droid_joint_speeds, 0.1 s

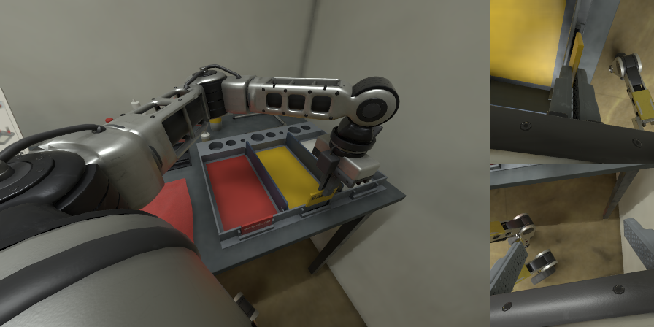R joints 83 67 -56 123 109 -82 -10, 378 -172 1046, 20 51 -84, 93 -36 0, 110. L joints 89 30 -84 104 91 -95 45, 418 83 917, 0 0 -100, -47 -88 0, 4. Torso joints 347. Base. Head 42 42. Camera 102 56 1227, 55 50 -67, 67 -74 0

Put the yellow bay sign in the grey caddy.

[0.00, 0.00, 0.00, 0.00, 0.00, 0.00, 0.00, 0.00, -0.04, 0.00, -0.02, 0.01, -0.04, 0.03, 0.00, 1.00, 0.000, 0.000, 0.000, 0.00, 0.00, 0.00]
